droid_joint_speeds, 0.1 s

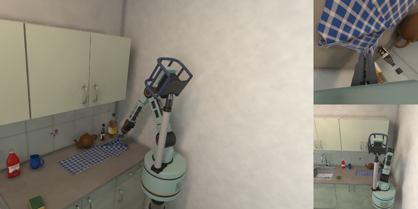R joints 21 36 20 128 23 -15 6, 565 -13 1031, 52 4 -85, 50 79 35, 2. Torso joints 293. Camera -643 1193 1982, 53 -79 -31, -79 -59 14

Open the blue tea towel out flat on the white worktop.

[-0.05, 0.02, -0.20, -0.32, 0.36, 0.38, 0.22, 0.95, 0.000]
